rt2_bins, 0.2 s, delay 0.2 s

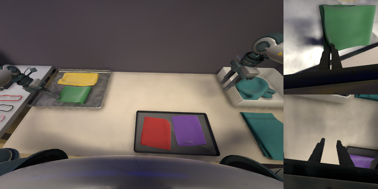R 538 -492 182, 0 -1 -100, -100 1 0, 39. L 507 629 42, -1 -40 -92, -1 -92 40, 5. Base. Camera 126 3 661, 57 2 -82, 3 -100 0

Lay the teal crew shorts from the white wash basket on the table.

0 128 128 128 128 128 128 178 128 138 128 150 128 128 209 128 128 128
